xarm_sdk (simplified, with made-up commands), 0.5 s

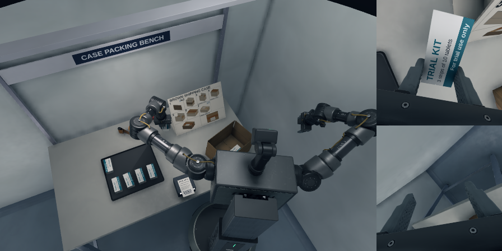R 525 -371 297, 38 0 -93, -93 0 -38, 80. L 510 498 155, 8 -13 -99, 11 -98 14, 46. Base. Camera -451 271 1649, 55 4 -83, 10 -100 2
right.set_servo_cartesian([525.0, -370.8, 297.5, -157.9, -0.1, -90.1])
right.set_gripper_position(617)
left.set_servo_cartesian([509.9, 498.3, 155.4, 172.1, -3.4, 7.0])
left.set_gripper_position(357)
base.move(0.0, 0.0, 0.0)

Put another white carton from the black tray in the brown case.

right.set_servo_cartesian([524.8, -370.6, 297.6, -157.9, -0.1, -90.1])
left.set_servo_cartesian([554.5, 380.0, 186.7, 172.4, -4.4, -3.9])
left.set_gripper_position(295)
base.move(0.2, 0.0, 0.0)
